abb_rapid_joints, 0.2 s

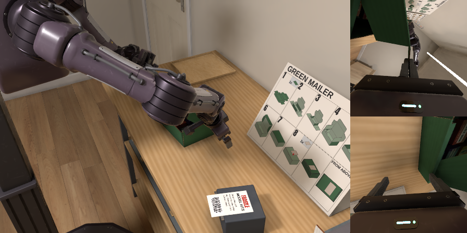R joints 56 48 -94 82 -24 -11 114, 555 -191 64, 43 32 -85, -3 94 34, 110. L joints 59 38 -128 62 64 59 34, 456 93 201, -3 -100 2, 53 0 85, 2. Torso joints 930. Base. Camera -25 -983 860, 37 72 -59, 86 -50 -6
T_ROB_R: MoveAbsJ [55.7,48.2,-94.2,82.1,-23.9,-11.2,113.9], vmax, fine, tool0;
T_ROB_R: g_MoveTo 110.0;
T_ROB_L: MoveAbsJ [59.1,38.5,-128.1,62.4,64.5,58.7,34.5], vmax, fine, tool0;
T_ROB_L: g_MoveTo 1.8;
Set_torso [929.6];
Set_base [0.0,0.0,0.0];

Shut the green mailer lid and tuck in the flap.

T_ROB_R: MoveAbsJ [55.8,47.0,-94.6,81.1,-24.8,-12.9,114.1], vmax, fine, tool0;
T_ROB_R: g_MoveTo 109.8;
T_ROB_L: MoveAbsJ [58.1,37.9,-128.1,61.1,65.0,58.5,25.0], vmax, fine, tool0;
T_ROB_L: g_MoveTo 0.0;
Set_base [0.2,0.0,0.0];
